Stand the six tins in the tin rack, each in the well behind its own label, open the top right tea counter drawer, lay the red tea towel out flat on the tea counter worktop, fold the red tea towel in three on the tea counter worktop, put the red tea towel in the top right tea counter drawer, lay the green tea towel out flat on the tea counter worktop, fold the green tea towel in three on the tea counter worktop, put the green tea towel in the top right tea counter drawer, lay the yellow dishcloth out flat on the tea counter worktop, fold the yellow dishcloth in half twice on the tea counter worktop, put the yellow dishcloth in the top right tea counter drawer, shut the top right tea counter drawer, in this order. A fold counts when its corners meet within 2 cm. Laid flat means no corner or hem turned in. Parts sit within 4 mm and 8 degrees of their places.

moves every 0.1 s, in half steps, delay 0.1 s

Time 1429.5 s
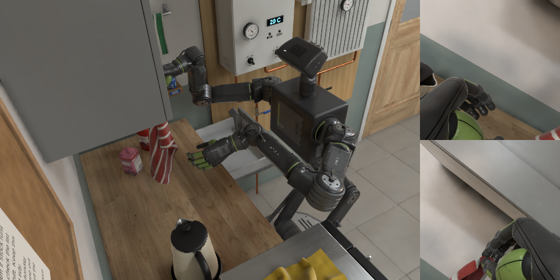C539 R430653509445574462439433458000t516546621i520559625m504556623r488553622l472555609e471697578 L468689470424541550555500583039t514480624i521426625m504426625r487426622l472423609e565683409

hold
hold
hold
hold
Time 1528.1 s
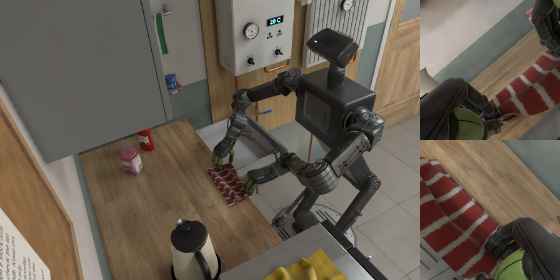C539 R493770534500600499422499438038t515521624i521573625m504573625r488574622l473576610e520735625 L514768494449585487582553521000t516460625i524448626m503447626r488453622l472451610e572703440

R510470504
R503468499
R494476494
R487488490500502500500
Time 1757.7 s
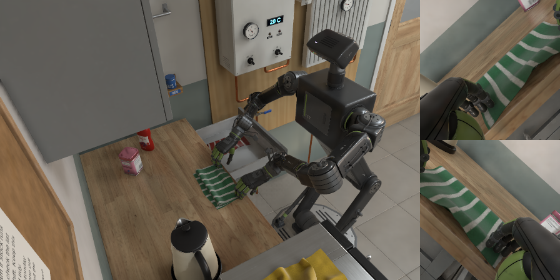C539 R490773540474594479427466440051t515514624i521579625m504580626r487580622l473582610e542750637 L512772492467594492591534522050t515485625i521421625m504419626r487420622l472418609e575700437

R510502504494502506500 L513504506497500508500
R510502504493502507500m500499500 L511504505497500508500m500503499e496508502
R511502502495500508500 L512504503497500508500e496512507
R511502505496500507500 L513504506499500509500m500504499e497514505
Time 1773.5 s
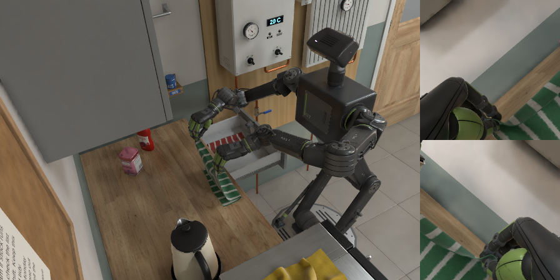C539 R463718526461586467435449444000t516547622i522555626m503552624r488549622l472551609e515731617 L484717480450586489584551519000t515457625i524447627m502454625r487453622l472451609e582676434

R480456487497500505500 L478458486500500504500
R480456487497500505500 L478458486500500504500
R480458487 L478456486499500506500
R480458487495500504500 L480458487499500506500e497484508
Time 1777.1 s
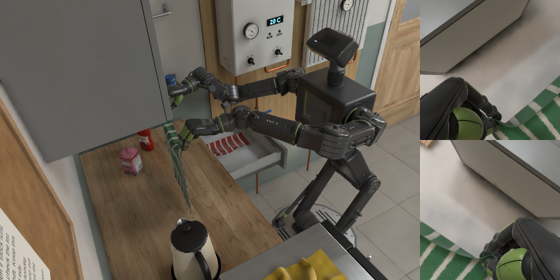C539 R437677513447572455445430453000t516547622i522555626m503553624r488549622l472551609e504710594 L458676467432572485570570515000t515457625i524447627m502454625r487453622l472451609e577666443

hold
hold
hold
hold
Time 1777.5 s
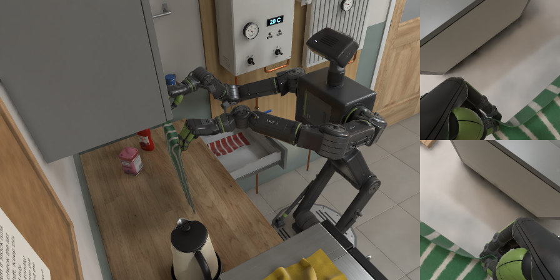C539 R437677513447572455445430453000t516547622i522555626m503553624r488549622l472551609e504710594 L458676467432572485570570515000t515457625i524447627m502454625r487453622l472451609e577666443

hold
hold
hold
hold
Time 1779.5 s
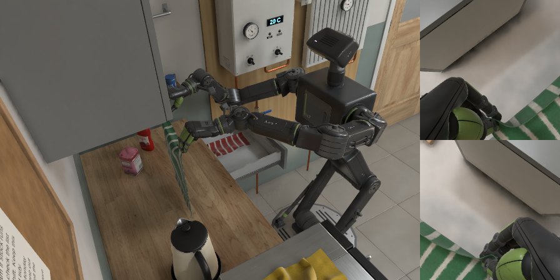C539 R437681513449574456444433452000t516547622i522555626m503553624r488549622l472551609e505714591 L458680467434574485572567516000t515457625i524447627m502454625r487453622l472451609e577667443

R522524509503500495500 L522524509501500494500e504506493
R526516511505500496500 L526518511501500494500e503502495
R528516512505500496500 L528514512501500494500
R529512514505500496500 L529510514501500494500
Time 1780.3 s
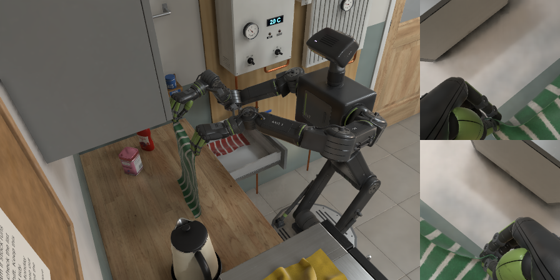C539 R448689518454580461439440448000t516547622i522555626m503553624r488549622l472551609e506719597 L469688473441580487578560518000t515457625i524447627m502454625r487453622l472451609e581666439

R528512512504500493500 L529512514501500494500
R528512512504500493500 L529512514503500492500
R528514512506500494500 L529514514501500491500e506492499
R528514512506498494500 L528514512500500493500e506492499
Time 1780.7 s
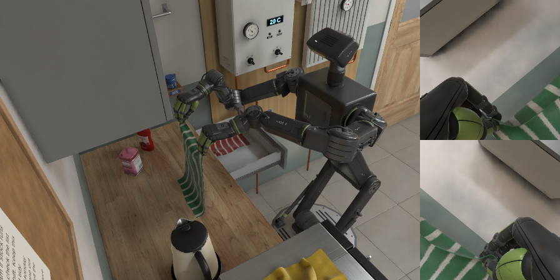C539 R454692521458583464436444447000t516547622i522555626m503553624r488549622l472551609e507721600 L475691476446583488581556519000t515457625i524447627m502454625r487453622l472451609e583666438

R529514514506498494500 L528514512501500494500e506496499
R529514514506500494500 L529516514503500492500
R528514512 L529514514501500494500
R529512511503500495500 L528512512501500494500
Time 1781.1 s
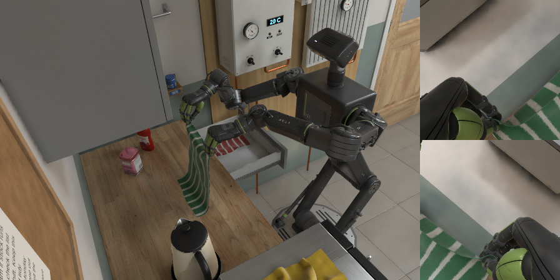C539 R460696524461586467435448445000t516547622i522555626m503553624r488549622l472551609e508723603 L481695478450586489583552519000t515457625i524447627m502454625r487453622l472451609e584665438

R529514514503500495500 L528514512501500494500
R529514514505500496500 L529512514501500494500
R528514512505500496500 L529514514500500496500
R529514511503500495500t502520490 L529514514500500496500
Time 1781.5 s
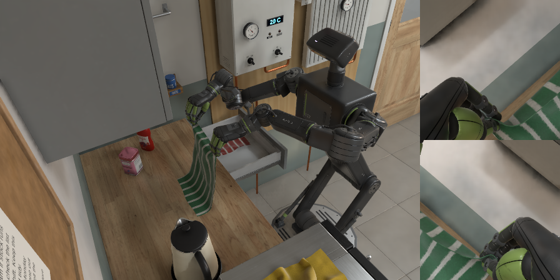C539 R465700527464588469433452443000t516547622i522555626m503553624r488549622l472551609e509724606 L487698481453588489585548519000t515457625i524447627m502454625r487453622l472451609e585665437

R529514514503500495500 L528514512501500494500
R528512512505500496500 L528512512501500494500e503494499
R528512512 L529514514501500494500e503496499
R530514512502500497500 L529514514e503498499
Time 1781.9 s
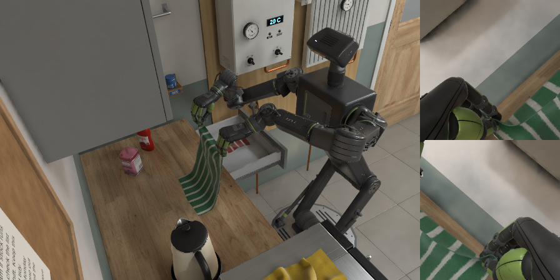C539 R471703530466590471432455442000t516547622i522555626m503553624r488549622l472551609e510726609 L492702484457590490587544520000t515457625i524447627m502454625r487453622l472451609e586664436

R529514514503500495500 L529514514500500496500
R528512512505500496500 L528512512501500494500
R528514512505500496500 L527512514501500494500
R528514512505500496500 L528514515501500494500
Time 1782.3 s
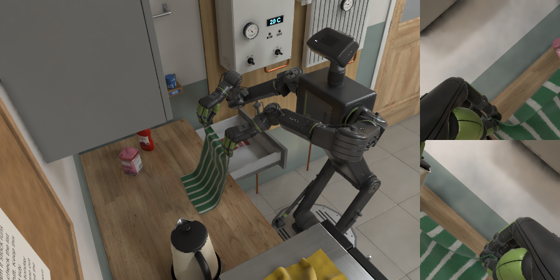C539 R477706533469591474430459441000t516548622i522555626m503553624r488549622l472551609e512727612 L498705487460591491589541520000t515457625i524447627m502454625r487453622l472451609e587664436

R529514514503500495500 L529514514
R529514514503500495500 L529514514500500496500
R529512511505500496500 L529514514501500494500
R526512511 L528512512501500494500
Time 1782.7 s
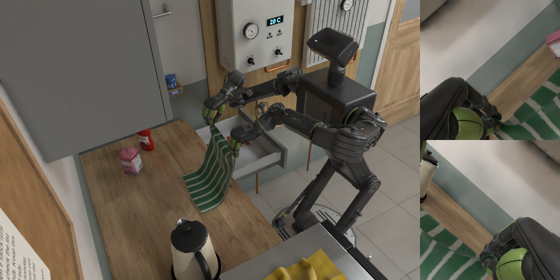C539 R483710536472593476429463440000t516548622i522555626m503553624r488549622l472551609e513728614 L504709490464593491590537520000t515457625i524447627m502454625r487453622l472451609e587665435

R519506507 L517506506
R508500503501500498500
hold
hold
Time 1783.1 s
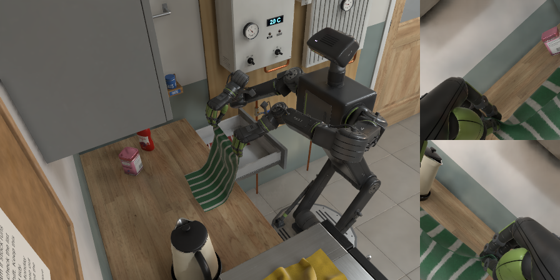C539 R485711537473593477429464440000t516548622i522555626m503553624r488549622l472551609e513729615 L506710491465593492591536521000t515457625i524447627m502454625r487453622l472451609e587665435

hold
hold
hold
hold
hold
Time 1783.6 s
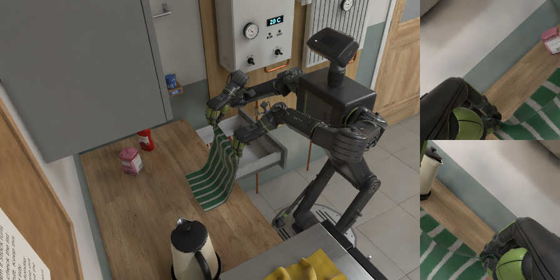C539 R485711537473593477429464440000t516548622i522555626m503553624r488549622l472551609e513729615 L506710491465593492591536521000t515457625i524447627m502454625r487453622l472451609e587665435

R503492499 L504494498e504494500
R504488500 L505488496501500498500e508492498
R504486500501498498500 L505484496e507494497
R504486500 L505484496e507494497
R503486499 L506486494501502498500
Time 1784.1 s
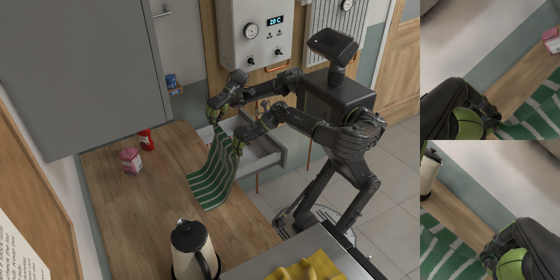C539 R485709537474594477429465439000t516548622i522555626m503553624r488549622l472551609e513728615 L506708491466594492591535521000t515457625i524447627m502454625r487453622l472451609e588663435

R503486499 L506486494
R503486499503500499500 L505486496
R504486500 L504486498
L504490498
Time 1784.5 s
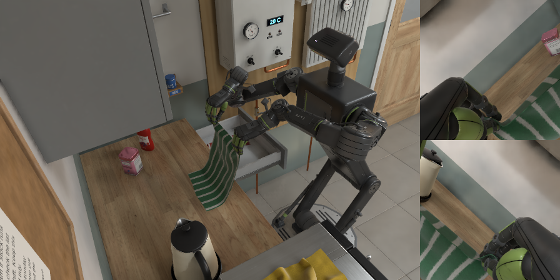C539 R485707537474594478429466439000t516548622i522555626m503553624r488549622l472551609e511725613 L507705490466594493592534520000t515457625i524447627m502454625r487453622l472451609e590662435

hold
hold
hold
hold
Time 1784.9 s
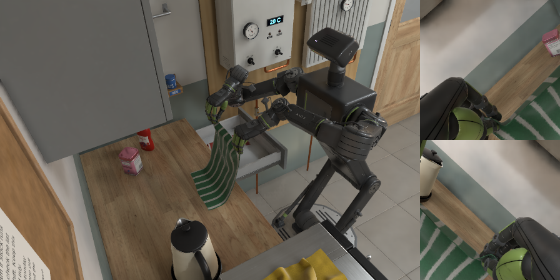C539 R485706537474594478429466439000t516548622i522555626m503553624r488549622l472551609e511725613 L507705489466594493592534520000t515457625i524447627m502454625r487453622l472451609e590662435

hold
hold
hold
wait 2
R492504495499500502500 L492506495
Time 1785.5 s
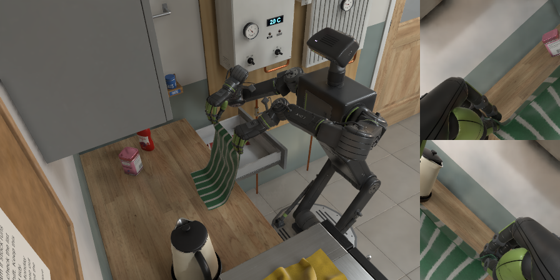C539 R485706537474594478429466439000t516548622i522555626m503553624r488549622l472551609e511725613 L507705489466594493592534520000t515457625i524447627m502454625r487453622l472451609e590662435

R480512490495500504500 L480512490501500503500
R476516490495500504500 L476516490500500504500
R478516491497502505500 L479516489499500506500
R479516492497502505500 L479516489499500506500
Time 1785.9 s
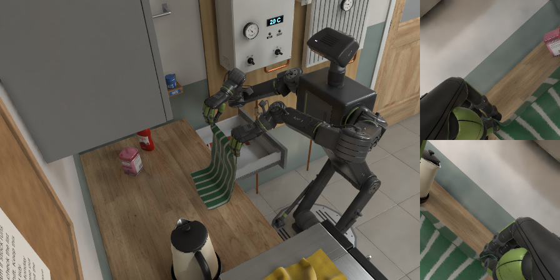C539 R481709535472593476430463439000t516548622i522555626m503553624r488549622l472551609e513728614 L502708488465593493591536520000t515457625i524447627m502454625r487453622l472451609e588665434

R480516490495500504500 L479516489499498506500
R480516490495500504500 L480518490499498506500e489512503
R480518490497500505500 L480518490
R480520490497500505500i497483493 L481518488500500504500
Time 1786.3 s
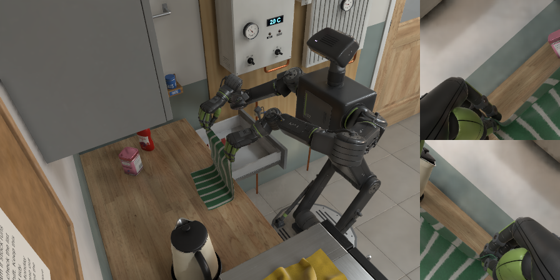C539 R475713533469591473430459441000t516548622i522555626m503553624r488549622l472551609e514732614 L497712485461592492589540520000t515457625i524447627m502454625r487453622l472451609e586668435

R480518490 L481520488500500504500
R482520491498500503500 L481520488499500506500
R483520489498500503500 L481520488
R482520491498500503500 L483522489498500503500
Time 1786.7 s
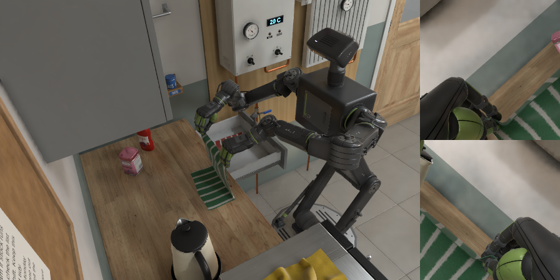C539 R471718530467590471432456441000t515548622i519556626m503553624r488549622l472551609e516735614 L492716483458590491588543520000t515457625i524447627m502454625r487453622l472451609e584672434

R483520489497500505500 L483522489498500503500
R482522491 L483522489500500504500
R485522490498502503500 L484522488499500506500
R485522490496502502500 L486524489e493514500
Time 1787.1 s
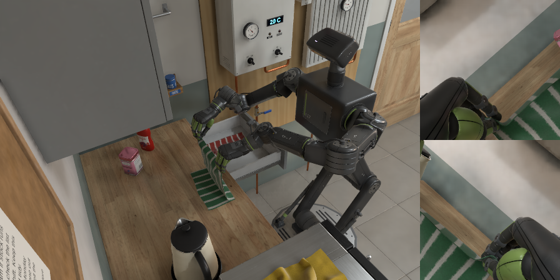C539 R466723528465589470433454442000t515548622i519556626m503553624r488549622l472551609e518738614 L487721481456589490587545520000t515457625i524447627m502454625r487453622l472451609e582677434

R485524490496500502500 L486524489500500504500
R486522492498500503500 L486522489
R486524492 L486524492498500503500
R486524492499500502500 L486526492
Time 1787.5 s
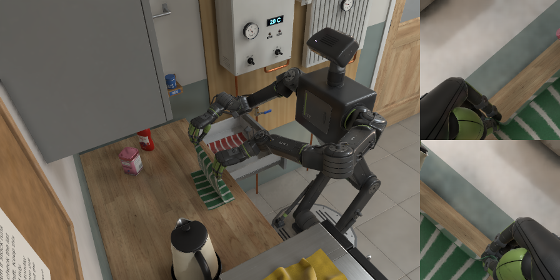C539 R463728526464588468433452443000t515548622i519556626m503553624r488549622l472551609e520741613 L483727479454588490586548519000t515457625i524447627m502454625r487453622l472451609e580681434

R485524493499500502500 L486526492
R488524493 L488526493501500503500
R488526493499500502500 L488526493
R490526494 L489526491
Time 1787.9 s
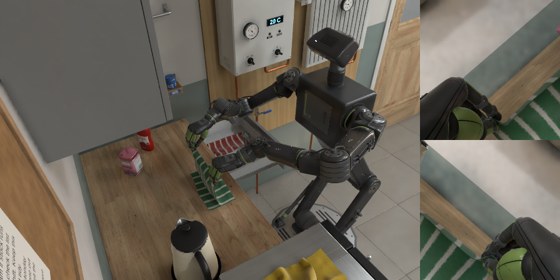C539 R459734524463587468434451443000t515548622i519556626m503553624r488549622l472551609e521743613 L480733477452587490585549519000t515457625i524447627m502454625r487453622l472451609e579686435

R487526494499500502500 L489526491e492514505
R488526493l500499500 L489528491
R488526493 L488528493
R486528492 L486528492
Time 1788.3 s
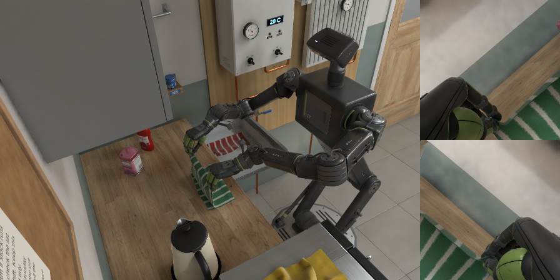C539 R456741523463587467434450444000t515548622i519556626m503553624r488549622l472551609e523745612 L477739475452587490585549519000t515457625i524447627m502454625r487453622l472451609e577690436

R485530490501500498500 L485528490500500500500
R483532489 L485532490
R482530491 L485532490499500497500
R485528493503500499500 L486530489e484514514
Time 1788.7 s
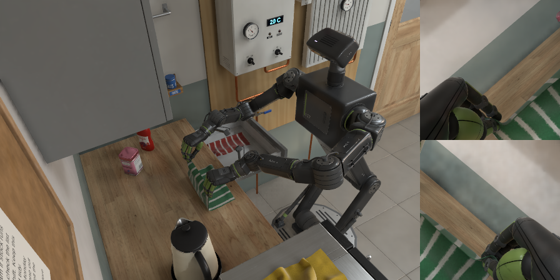C539 R452748521463587468434451443000t515548622i519556626m503553624r488549622l472550609e523747609 L473747474453587490585549519000t515457625i524447627m502454625r487453622l472451609e575694437

R488524493 L486528492
R492520495 L491524492501500498500
R495518497501502498500 L496518495
R506510501502502497500 L504510500501500498500
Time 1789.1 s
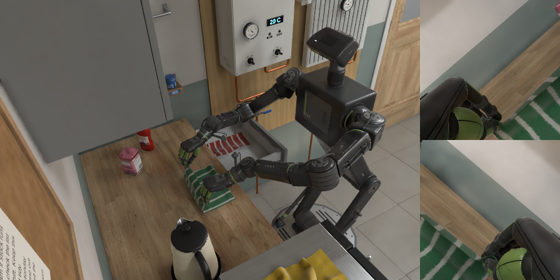C539 R449753519464588469433452443000t515548622i519556626m503553624r488549622l472550609e523747608 L470752472454588490586547519000t515457625i524447627m502454625r487453622l472451609e573697439

R515502507504500498500 L513506506500500496500
R527500514505500496500 L526502511501500494500
R534502517506500494500 L535500515501500494500
R534502517506500494500 L535500515501500491500e503488495
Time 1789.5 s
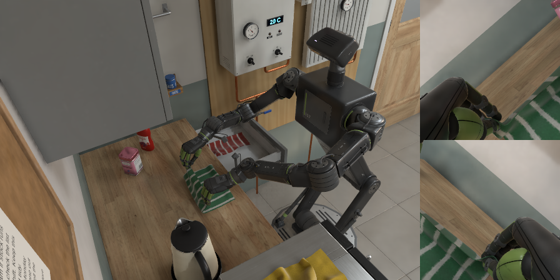C539 R453755521467590472431456442000t515548622i519556626m503553624r488549622l472550609e525748610 L473755474457590491588544520000t515457625i524447627m502454625r487453622l472451609e574697438

R531500515504500493500e503500507 L534500514501498491500e501484498
R531500515504500493500e504504509 L531500515503498492500e501488498
R531502515506500494500i500482492e502504504 L529504514501500491500e504492498
R529504514507500493500e501498510 L529504514502500489500e501492498
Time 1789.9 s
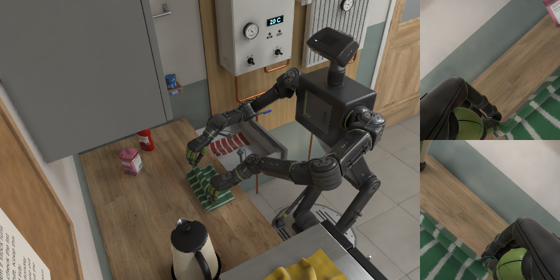C539 R460756525471592475430462440000t515548622i519556626m503553624r488549622l472550609e526749613 L480755477463592492590538521000t515457625i524447627m502454625r487453622l472451609e575694437

R528506512507500493500 L529504514502500489500e500492500
R528508512507500493500 L528508512502500489500e499492502
R526510511507500493500 L526512511502500489500
R516508508 L517510506
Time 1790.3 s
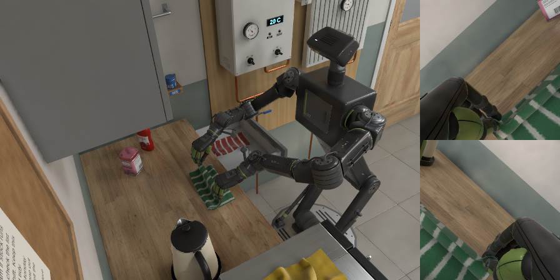C539 R465758527476595479428468439000t514548622i518556626m503553624r488549622l472550609e527749615 L486757480470595493593531521000t515456625i524447627m502454625r487453622l472451609e575693437

hold
L503498499
hold
hold
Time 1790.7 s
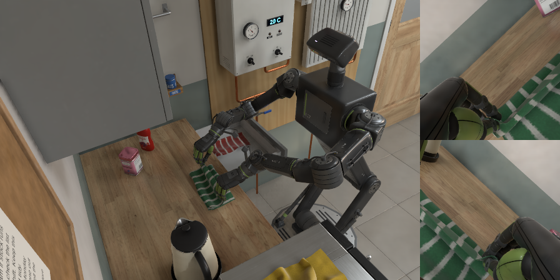C539 R467759528477595480427470438000t514548622i518556626m503553624r488549622l472550609e527749616 L487758481472596494593529521000t515456625i524447627m502454625r487453622l472451609e575693437

R506500501504498498500 L507502504501502498500
R510504504505498496500 L512504507500502496500
R510506504505498496500 L512506507501502494500
R510508504505498496500 L509506508501502494500
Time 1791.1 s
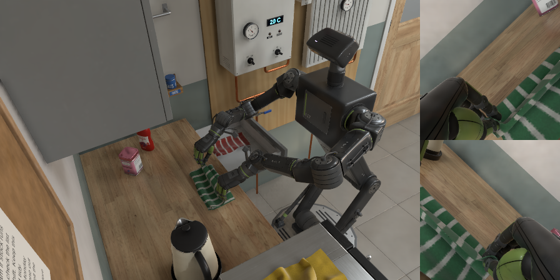C539 R468760529480596483427474437000t514548621i518556626m503553624r488549622l472550609e527748616 L488759482474597495594526520000t515456625i524447627m502454625r487453622l472451609e575693437

R510508504505498496500 L509508508501502494500
R510508504505498496500 L510510506501502494500
R510508504505500496500 L510510504501500494500
R511510502504500493500 L510510504501500494500
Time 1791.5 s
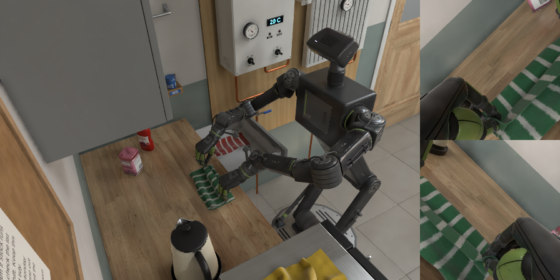C539 R469762530483598486427478435000t514548621i518556626m503553624r488549622l472550609e526748616 L490762483479598496596522519000t515456625i524446627m502454625r487453622l472451609e574693438

R509512501504500493500 L508510503501500494500
R508512503505500496500 L508512503501500494500
R508512503505500496500 L508512503501500494500
R508512503505500496500 L506512501500500496500
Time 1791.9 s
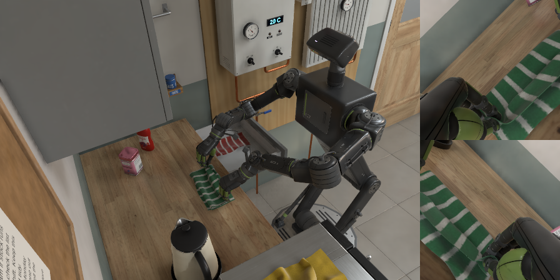C539 R471766530487599489426483435000t514548621i518557626m503553624r488549622l472550609e526748616 L491765484483599497597517520000t515456625i524446627m502454625r487453622l472451609e574694438

R506506501 L504506500499500497500
hold
R503498499
hold
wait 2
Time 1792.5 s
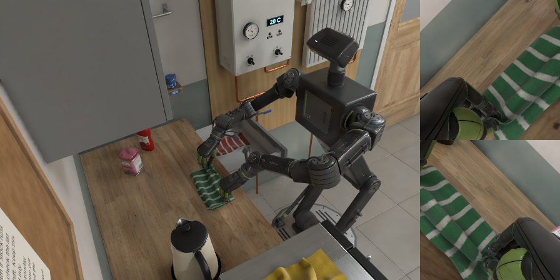C539 R471767530488599490426485434000t514548621i518557626m503553624r488549622l472550609e527748615 L492766484485599497597516519000t515456625i524446627m502453625r487453622l472451609e574694439

hold
L503496499
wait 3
R505498503t504517492i502483493m501496498l500501500 L507498500t503474488i496518493m502506497r500499500l500499501
R508498505t502505498i502489496m501500500r500505500l499505500 L511498502t501485494i496511496m502501498r500496500l500496501
R510496506t501488502i502502499m501507501r500508500l499511500 L512498503t499506499i496496499m500488500r500487500l500490501
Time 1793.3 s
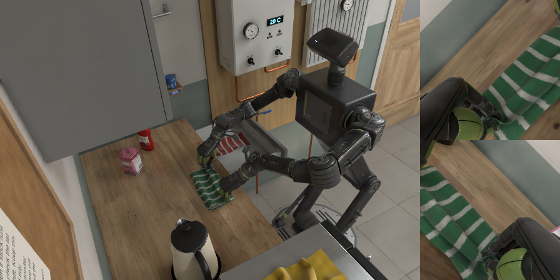C539 R472767531488599490426485434000t515548622i520557626m503553624r488549622l473551609e527748616 L492766484485599497597516519000t516456625i528448626m503453626r487453622l472450609e574694438

R510496506t499486503i500503499r500510500l500509500 L512498503t500505500i495497500m501493500r500493500l500495500e500496500
R509498508t500477503i500511499m501514501r500513500l500510500 L512498500t501518500i497486499m501482500r500485500l500485500e499490502
R507498507t500489501i500507500m500506500r500507500l501506500 L511496502t501509500i498494498m501494500r500496500l501495499e500498500
R510498506t500489500i500510500m500510500r500510500l500510500 L512498503t500515500i499487499m500487500r500488500l499487500e501504498
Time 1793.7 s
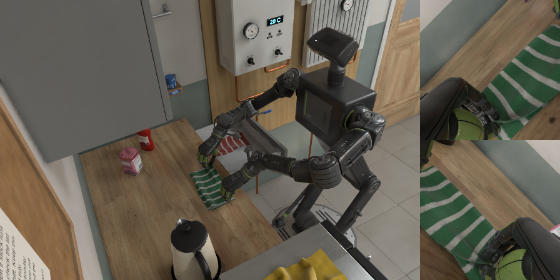C539 R473767532488599490426485434019t515530625i521563625m504565626r488563622l472563609e528748618 L494766485485599497597516519014t515467624i521439626m504438625r487439622l472438610e574693438

R508496505t500497500i500504500m500503500r500505500l500507500e501500506 L511496502t500504500i500496500m500497500r500495500l500495500
R510498504t500491500i500509500m500508500r500510500l500511500 L512498500t500511500i500489501m500489500r500489500l500489500
R511498505t500496500i500504500m500504500r500505500l500505500 L513500501t500504500i500496500m500496500r500495500l501495499
R510492506t500491500i500509500m500509500r500509500l500509500 L511492502t500510500i500490500m500490500r500489500l501489499
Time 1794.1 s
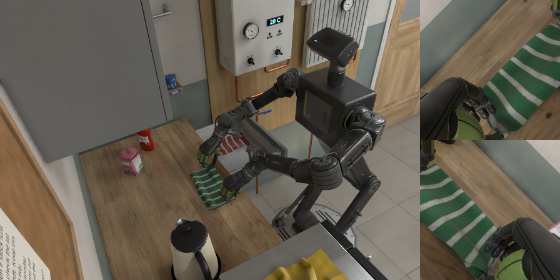C539 R475767533488599490426485434036t515522625i521572625m504572625r488573622l472575609e528748619 L496766485485599497597516520034t515478624i521429626m504429625r487429622l472427610e575694437

R510500506 L511498502
Ll500494500
R503496502 L504498500
R502492501 L503492499
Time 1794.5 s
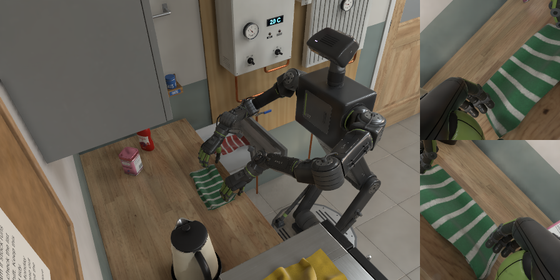C539 R476767534488599490426485434050t515515625i521579625m504579625r487579622l472582609e529748621 L498765485485599497597516519049t515485624i521421626m504421625r487420622l473418609e576694437

R503484499 L503486499e499488502
R503476499 L503476499e499482502
R503468499 L504468500e503478499
R502460501 L503460499e507472497
